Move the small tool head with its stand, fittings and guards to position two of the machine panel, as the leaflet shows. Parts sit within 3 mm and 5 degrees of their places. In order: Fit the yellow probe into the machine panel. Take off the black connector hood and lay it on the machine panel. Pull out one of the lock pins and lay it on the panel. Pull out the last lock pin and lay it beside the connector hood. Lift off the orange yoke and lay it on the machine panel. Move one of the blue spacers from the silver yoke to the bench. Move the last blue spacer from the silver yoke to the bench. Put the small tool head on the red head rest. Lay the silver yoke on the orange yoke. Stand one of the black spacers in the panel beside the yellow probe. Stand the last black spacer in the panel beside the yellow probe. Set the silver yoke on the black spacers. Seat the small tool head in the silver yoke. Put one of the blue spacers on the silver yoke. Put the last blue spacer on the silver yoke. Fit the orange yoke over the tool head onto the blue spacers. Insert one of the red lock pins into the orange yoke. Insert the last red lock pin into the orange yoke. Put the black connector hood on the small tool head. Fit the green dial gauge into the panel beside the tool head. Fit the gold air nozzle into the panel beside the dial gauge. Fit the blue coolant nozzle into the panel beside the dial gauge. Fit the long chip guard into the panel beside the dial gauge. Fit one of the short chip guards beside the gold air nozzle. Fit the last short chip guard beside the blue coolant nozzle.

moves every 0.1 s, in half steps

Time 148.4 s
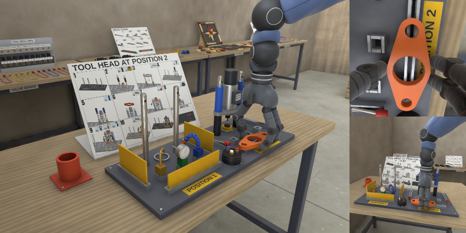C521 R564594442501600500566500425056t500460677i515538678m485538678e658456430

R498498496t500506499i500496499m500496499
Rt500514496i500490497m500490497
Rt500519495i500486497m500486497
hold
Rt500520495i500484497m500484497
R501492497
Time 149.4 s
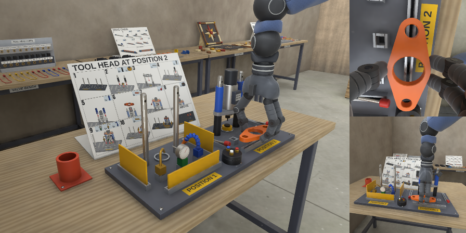C521 R563585441500600500566500425054t500462676i515537678m485537678e660451429

R473376488e497438488
R465374491e486438489
R459374505e474438490
R456374524e466438489
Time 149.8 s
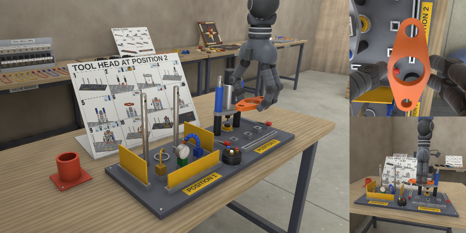C521 R557560441500600501566501425054t500461676i515537678m485537678e658438426

R457384546
R459394565e457448491
R468416580e448438486
R477438589e447448489
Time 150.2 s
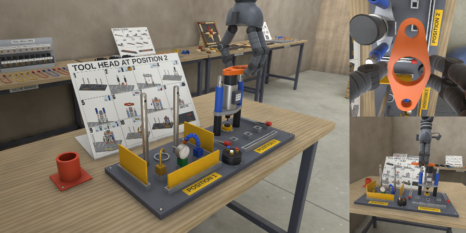C521 R550541452500600500566500425054t500461676i515537678m485537678e650425424

R487468589e453480499
R496500579e464508507
R501526556
R503532531
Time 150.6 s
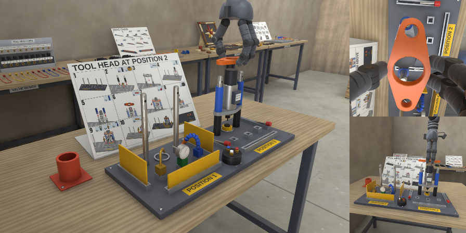C521 R547538471501600499566499425054t500461676i515537678m485537678e642423424

R502518510
hold
hold
R498498496
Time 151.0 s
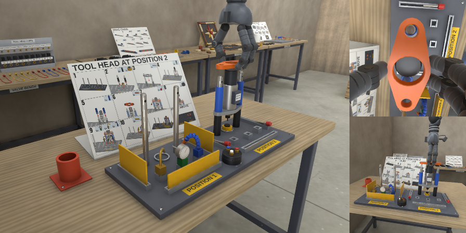C521 R548540473501600500566500425054t500461676i515537678m485537678e642424425

hold
hold
R498498496
R498498496
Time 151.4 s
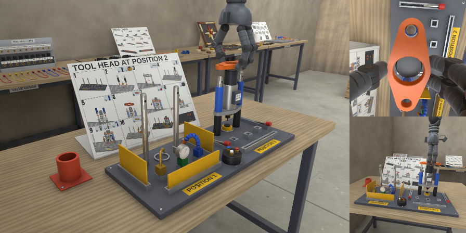C521 R548541473501600500566500425054t500461676i515537678m485537678e642425425

hold
hold
R498504496
R500512496499500498500
R500516496
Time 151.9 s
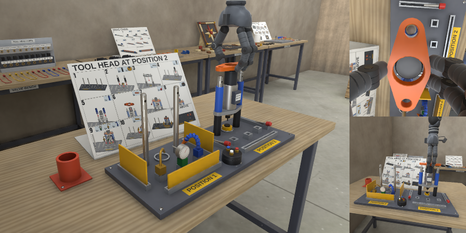C521 R548543473501600500566499425054t500461676i515537678m485537678e641426425

R499520498
R499534498
R500546496
R500548496
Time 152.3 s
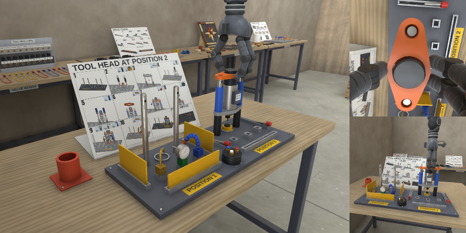C521 R548550473502600500566499425054t500462676i515537678m485538678e640430427

R499536498
R498518496
R500502496
hold
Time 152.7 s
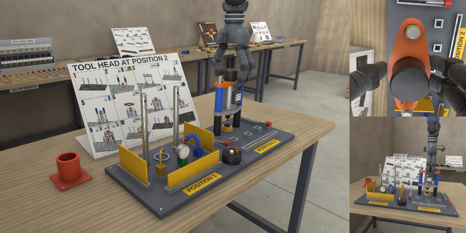C521 R548555473502600500566499425054t500462676i515537678m485538678e640433428

hold
Rt500515497i500488498m500488498
Rt500505499i500496499m500496499
R498498496t500499500i500501500m500501500
R498494496t500498500i500502500m500502500
R499476498t500497500i500503500m500503500e497488497
R501452497t500496500i500504500m500504500e501478493
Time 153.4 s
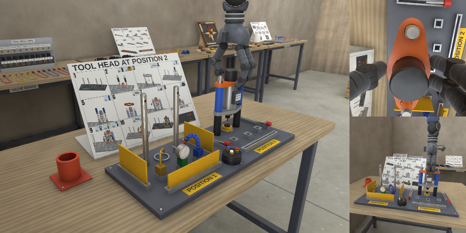C521 R548554473502600500566499425059t500459676i515540678m485540678e640432427

R510432502t500494500i500506500m500507500e508470490
R523428507m500505500e517472488
R546430519500498500500e531474486
R570444523500494500500e548482485
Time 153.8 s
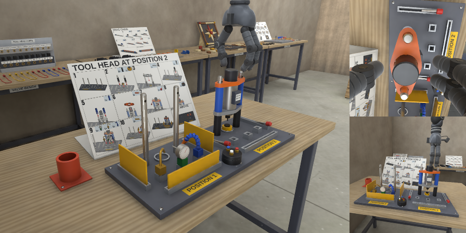C521 R553540475501600500567499426070t500453676i515545678m485546678e645425424

R590468521501482502500e570490484
R600494512503468501500
R604530497505456502500
R595558481505446502500
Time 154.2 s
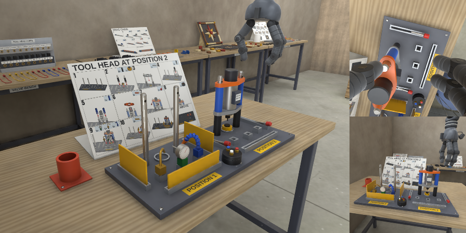C521 R573539478499600502581502441070t500453676i515546678m485546678e663424420

R581588470507436501500e593564493
R560604467507432501500e579578500
R539622469509430500500e556574503
R521622478510434502500e531560506
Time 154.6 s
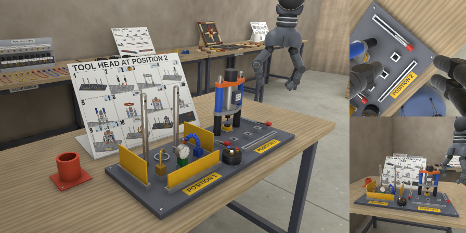C521 R586560473496600505599504486070t500453676i515546678m485546678e679437419

R506620484509442500500e508554512
R499606492507454501500e496552515
R496584495505468502500e498556514
R497556499504482500500e502552510
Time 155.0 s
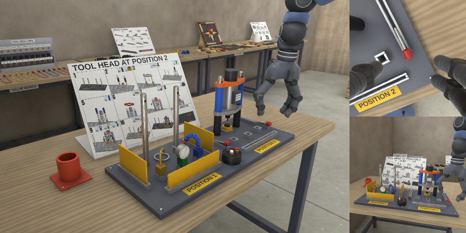C521 R587584471494600508598504521070t500453676i515546678m485546678e680447422

R497526499503492501500e502534505
Re505520502
hold
hold
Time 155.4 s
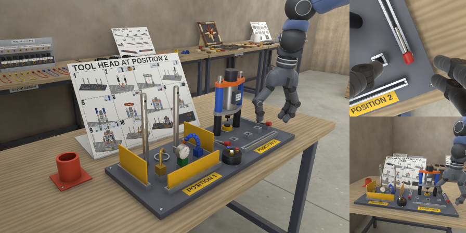C521 R587587471493599508597504525070t500453676i515546678m485546678e680451422

hold
hold
R499496498
R499494498
hold
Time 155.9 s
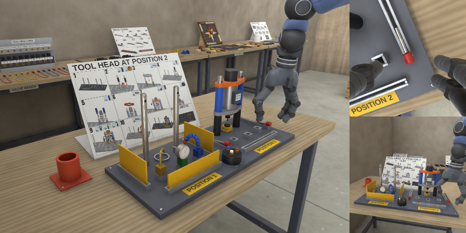C521 R587587471493599509597505524070t500453676i515546678m485546678e680451422

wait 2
Rt500508500i500492500m500492500
R499498498t500512500i500488500m500488500e507520501
Rt500512500i500488500m500488500e507524501
R501502497t500511500i500488500m500488500e507526501
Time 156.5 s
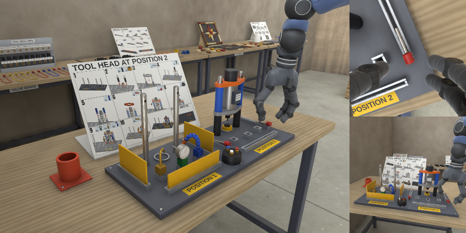C521 R587587471493599508597505524050t500463676i515536678m485536678e681454422

R497508499t500511500i500488500m500488500e502530504
R497520499t500511500i500488500m500489500e496532506
R496524500t500502500i500498500m500499500e496534506
R497522499t500508498i500494498m500494498e498534505
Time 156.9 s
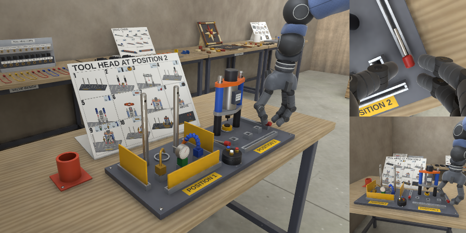C521 R586591472493599508597504524027t500475676i515524678m485525678e681459423

R499512498t500501500i500499500m500499500
R499502498500502500500t500508498i500493498m500494499
Rt500500501i500499501m500500501
Rt500502500i500498500m500498500
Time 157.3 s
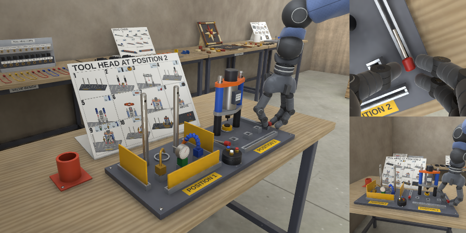C521 R586593472493599508597504524018t500480675i515520677m485521677e681461424

Rt500499502i500500501m500499501
R501498497t500503501i500496501m500497501
R501500497t500503501m500496501
Rt500505500i500495500m500495500
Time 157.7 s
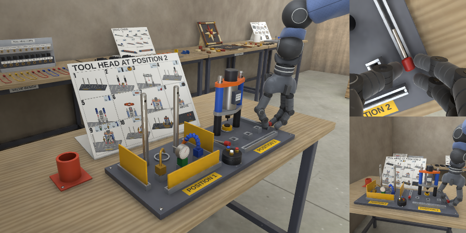C521 R586594472494599508597504524014t500482677i515517679m485519678e681461424

Rt500505500i500495500m500494500
Rt500502499i500498499m500498499
Rt500505498i500495498m500497499
Rt500508496i500492496m500495497
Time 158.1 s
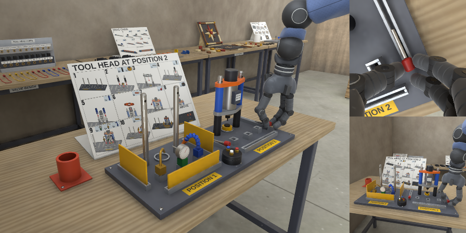C521 R586594472494599508597504524008t500484676i515516678m485514677e681461424

Rt500509496i500491497m500494498
Rt500509496i500490496m500495498
Rt500508497
R498492496
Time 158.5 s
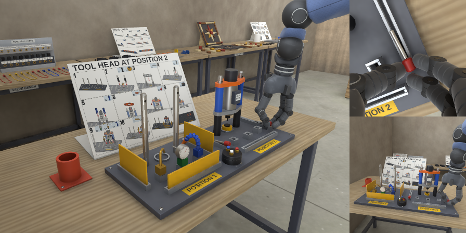C521 R586594472494599508597504524004t500486675i515516678m485509675e681461424

R498478496502500499500
R498458496504500498500i500489496
R495434489513500494500
R488414479524502489500
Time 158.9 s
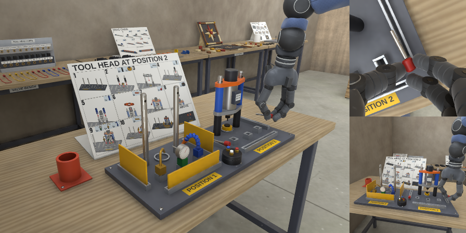C521 R586584471496599515597501524004t500486675i515516678m485509675e683458423

R476400456536504482500e469442503
R461400438545504478500e436432513
R447408425547504477500e394430523
R440428420541504479500e365454532
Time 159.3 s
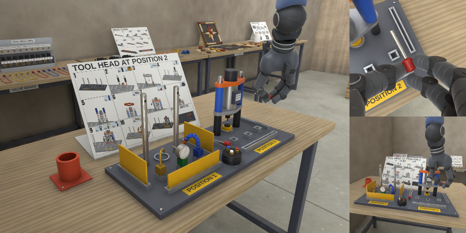C521 R578564459509590543597482518004t500486675i515516678m485508675e671445425

R424444418528502485500e348452527
R407454421514502492500e339432513
R403462441505502496500e342410494
R403468465e351400477
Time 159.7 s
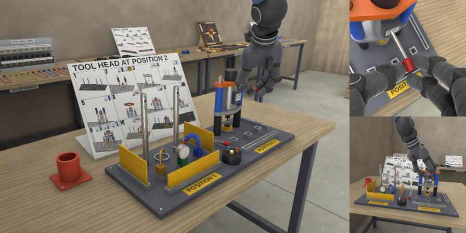C521 R562557447513584552596476515004t500486675i515516678m485508675e640430427

R420476488499500498500e386412470
R441484505e420438473
R469490509e462468484
R489494505e487490495
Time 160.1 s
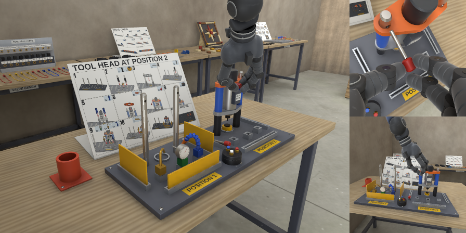C521 R549553447514584552595474515004t500486675i515516678m485508675e621416422

hold
hold
hold
hold
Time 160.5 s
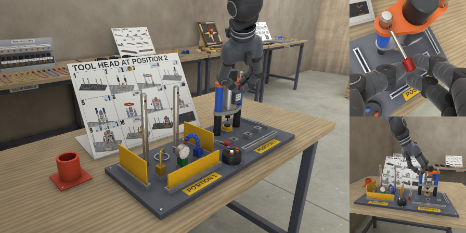C521 R549553447514584552596475515004t500486675i515516678m485508675e620415421

hold
R500496496
hold
R498496496
hold
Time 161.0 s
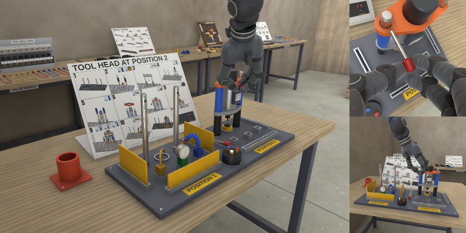C521 R549553447514584552596475515004t500486675i515516678m485508675e621415421

hold
R497502497503502503500
R496506500504502505500
R496506500504502505500
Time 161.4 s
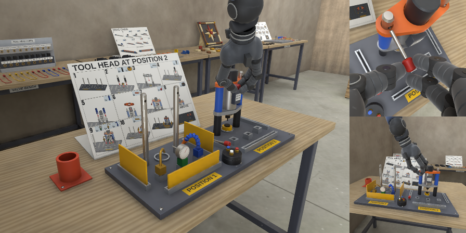C521 R548554448513584553596477514004t500486675i515516678m485508675e620416422

R496502502t500506498i500488495m500499500
R493498503
R492496506
R493496503
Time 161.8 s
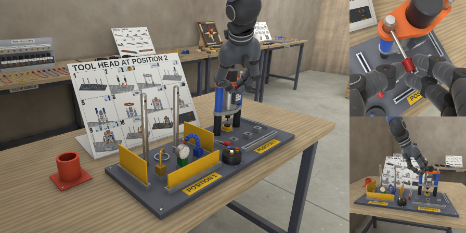C521 R547555449512583554596477513004t500486676i515515678m485508675e620417422

hold
hold
hold
R495490502492498493500
R491486509487496486500
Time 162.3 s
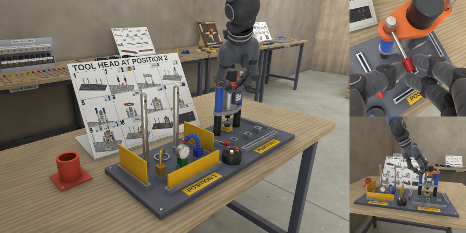C521 R547554450514584552596476515004t500486676i515515678m485508675e619417422

R483488516488498488500
R480494518495498494500
R480496520499496498500
R485496516
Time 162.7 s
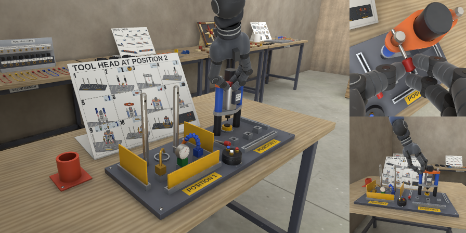C521 R543553454518586548594471518004t500486676i515515678m485508675e616417422

R493496508501496502500
hold
R499496498
hold
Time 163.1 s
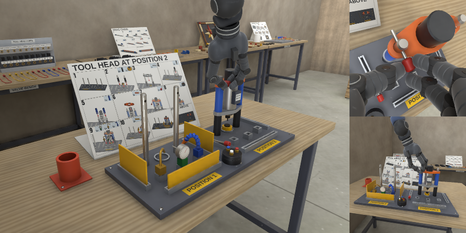C521 R542553455516586548594471520004t500486676i515515678m485508675e617417422

hold
hold
Rt500504499i500494498
R500496496t500499500i500499500
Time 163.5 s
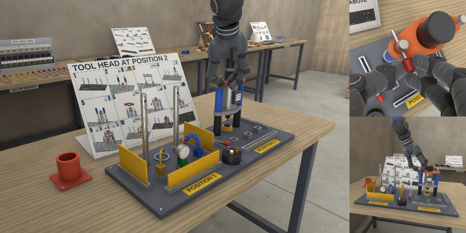C521 R542553455516586548594472520004t500485676i515515678m485508675e616417422

R500494496t500499500i500502500m500502500
R498490495t500497500i500503500m500503500
R496476486t500497499i500504499m500505500
R495464474t500495500i500504500m500507501e497478488
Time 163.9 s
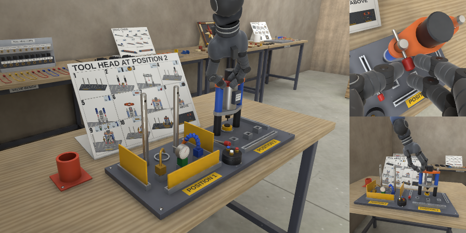C521 R542551454516586548594472520010t500482676i515518678m485510675e617416422

R501464458m500508502
R510480445i500501500m500507502
R518516437t500498500m500505502
R518554437496500502500m500504501e488526512
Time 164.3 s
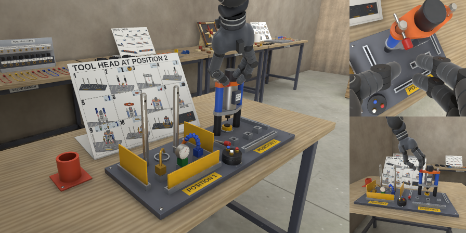C521 R544548444516586549594472520019t500479676i515521678m485518677e617412420

R513582450482500513500e531540521
R506592464465502525500e596566533
R506596473455502531500e642596542
R501598482448500536500e655614538
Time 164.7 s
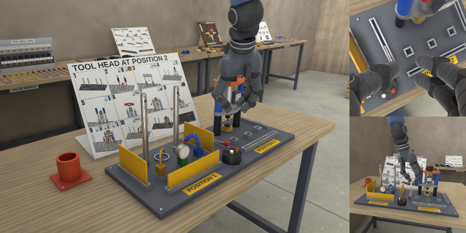C521 R545568435504595530597489523021t500478676i515521678m485521678e630424425

R496596486447500537500
R490578493459500531500e618620519
R490558498474500520500e583608513
R495534498485500511500e547572507
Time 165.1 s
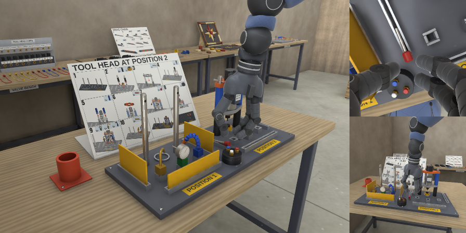C521 R543585433485599502597515522021t500478676i515521678m485521678e651447430

hold
hold
hold
hold
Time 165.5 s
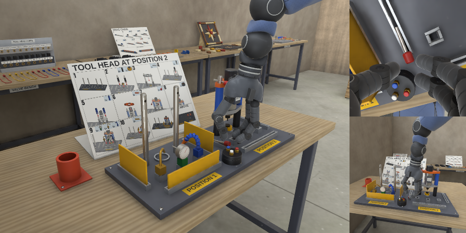C521 R543587433483598499596517521021t500478676i515521678m485521678e654450430

hold
R500498500
R500500500
hold
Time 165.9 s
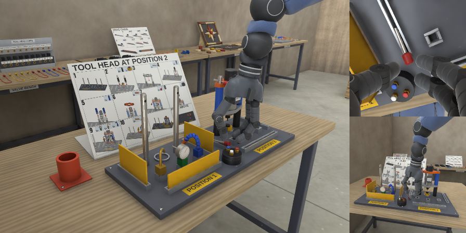C521 R544587433482598499596517521021t500478676i515521678m485521678e654450430

hold
R498496496
hold
R497506497500502500500
R492528497498504501500
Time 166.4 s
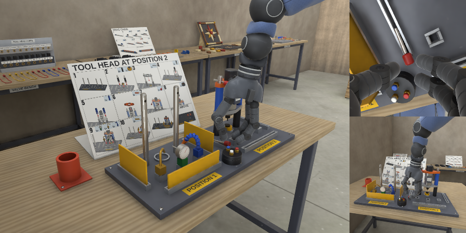C521 R543589433482598499596517520021t500478676i515521678m485521678e654451430

R489538496
R492524497
hold
hold
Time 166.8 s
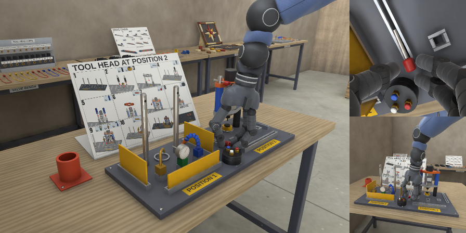C521 R542593433482598498597518519021t500478676i515521678m485521678e652454431

hold
hold
Rt500502500i500497500m500498500
R499500498t500504500i500496500m500496500
Ri500496500
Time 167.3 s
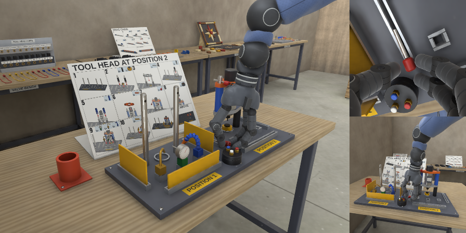C521 R542593433482598499596518519017t500479676i515519678m485519678e652454431

Rt500504500i500496500m500496500
Rt500504500i500496500m500496500
Rt500504500i500496500m500496500
Rt500501500i500499500m500499500
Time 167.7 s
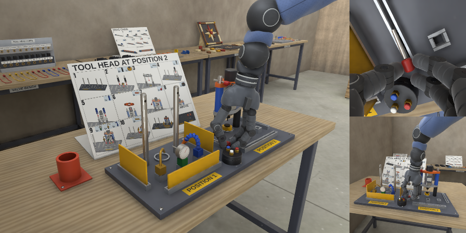C521 R542593433482598499596518519010t500483676i515516678m485515678e652454431

Rt500504498i500496498m500498499
Rt500507497i500493497m500496498
Rt500508496i500492496m500495497
Rt500509497i500491497m500495498
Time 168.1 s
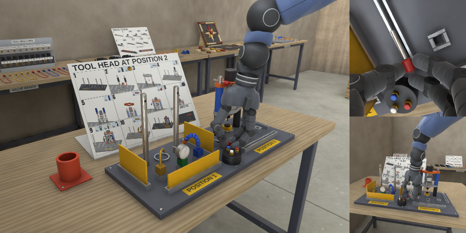C521 R542594433482598499596518519006t500485675i515515678m485511676e652454431

Rt500508497
hold
Ri500489496m500499500
Rt500506498
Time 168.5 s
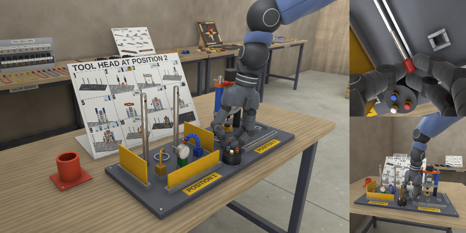C521 R542594433482598499596518519003t500487675i515516678m485508675e652454431

hold
hold
hold
hold
R500496496
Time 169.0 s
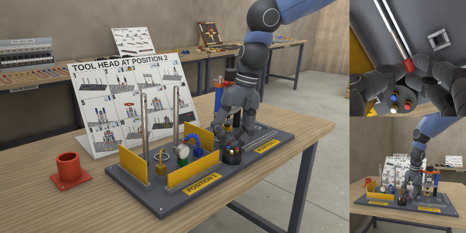C521 R542593433482598499596518519003t500486675i515516678m485508675e652454431

hold
hold
hold
R499478498
R501456497
